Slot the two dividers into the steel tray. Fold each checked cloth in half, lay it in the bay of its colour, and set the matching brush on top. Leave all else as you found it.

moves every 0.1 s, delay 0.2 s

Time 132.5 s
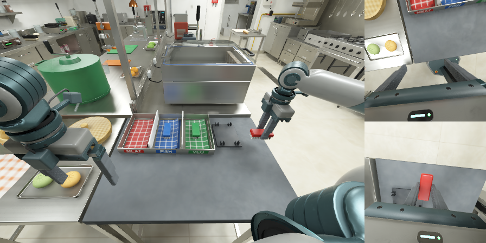C541 R582612360500600500496500400037e647555306 L436591294500600501600500500128e356528265

R451498506500518500500e473486542
R448499506500518501500e470485543
R445499507500517501500e465486545
R443499507500517501500
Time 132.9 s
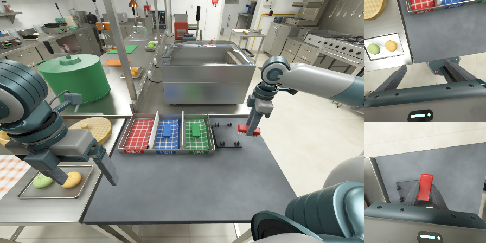C541 R567610362501600500473500404037e639552319 L436592294500600501600500500128e356529265

R442499508500518500500
R441499508500518500500
R440499508500518500500
R438499507501517501500
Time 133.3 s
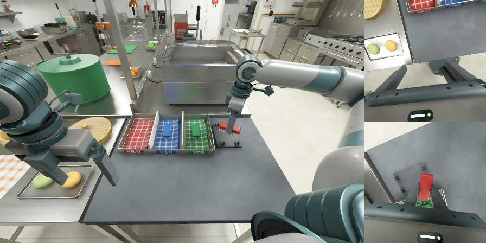C541 R547610364501600500453500412037e626547335 L436592294500600501600500500128e356529265

R438499508501518501500e447489536
R438498508501518501500e444489533
R438497509500518501500e442490530
R438497509500517501500e441492527
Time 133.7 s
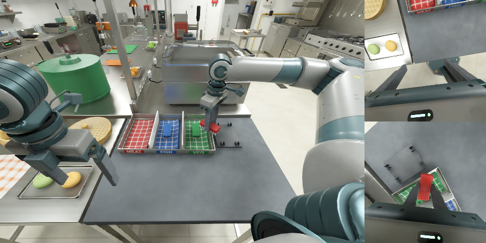C541 R525610367501600500434500424037e607543350 L436592294500600501600500500128e356529265

R439498508501517500500
R439498507501517500500
R439498507501518501500
R439498507501518501500
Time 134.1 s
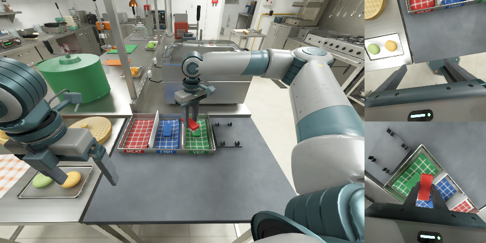C541 R503609371501600499419500441037e586539360 L436591294500600501600500500128e357528265

R441499508501518501500
R443500508501517501500e442498508
R446501507501517501500e445498505
R448501506501518500500e446499502
